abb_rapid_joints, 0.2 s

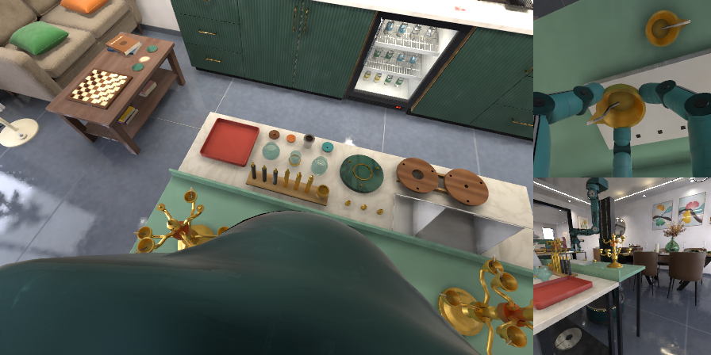R joints 53 -6 101 -45 -91 -96, 167 -270 898, -7 -6 -100, 76 65 -9, 40, tips 0 -28 152, 24 14 152, -25 15 152. Torso joints 844. Base. Camera 91 18 1719, 44 13 -89, 28 -96 0
MoveAbsJ [53.3,-6.0,100.6,-45.1,-90.6,-96.1], vmax, fine, tool0;
g_MoveTo 39.8;
Set_thumb [0.0,-28.4,152.0];
Set_index [23.6,13.6,152.0];
Set_middle [-25.1,14.5,152.4];
Set_torso [844.3];
Set_base [0.0,0.0,0.0];

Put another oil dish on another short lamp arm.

MoveAbsJ [45.9,-8.9,107.5,-44.5,-93.6,-100.2], vmax, fine, tool0;
g_MoveTo 25.3;
Set_thumb [0.0,-15.7,147.5];
Set_index [7.6,4.2,144.7];
Set_middle [-7.6,3.8,144.7];
